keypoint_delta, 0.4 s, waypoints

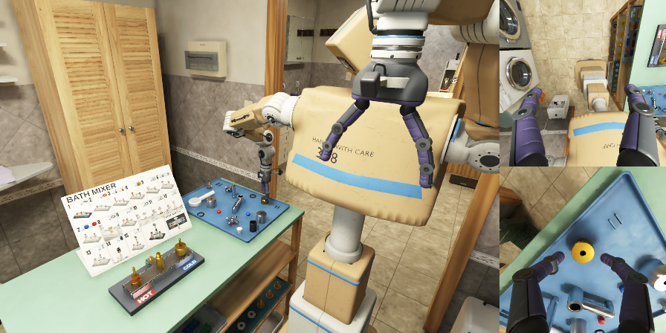R 87 708 1240, 0 100 0, 14 0 -99, 56, tips 0 -37 146, 0 36 146. L 188 165 385, -1 100 -1, -78 0 63, 126, tips 0 75 146, 0 -74 147. Base. Camera 759, 0 40 91, 100 -1 0

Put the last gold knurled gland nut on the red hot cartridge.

R500521500502500487498500514t500507500i500491500 L500500500
